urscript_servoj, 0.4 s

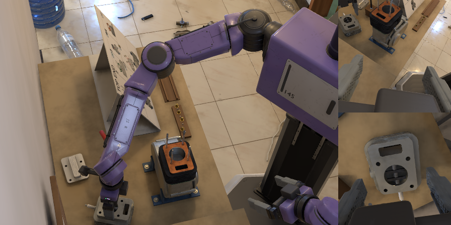R joints 76 39 78 61 68 79 59, 598 -314 98, 0 0 -100, 85 53 0, 94. L joints 104 65 70 124 -29 -52 -49, 394 63 355, -10 -80 -59, -99 13 0, 94. Torso joints 829. Base. Camera 1100 268 1592, -47 -37 -80, -66 75 5
servoj([1.3272, 0.6790, 1.3579, 1.0592, 1.1945, 1.3728, 1.0231]) # right
rq_move(0) # right
servoj([1.8177, 1.1264, 1.2232, 2.1661, -0.5045, -0.9028, -0.8537]) # left
rq_move(0) # left
set_torso([0.829])
set_base([0.000, 0.000, 0.0000])

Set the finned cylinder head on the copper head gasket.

servoj([1.2501, 0.6126, 1.3631, 0.9524, 1.2091, 1.2957, 1.0128]) # right
servoj([1.8169, 1.1265, 1.2235, 2.1653, -0.5029, -0.9033, -0.8549]) # left
set_base([0.000, 0.000, 0.0004])
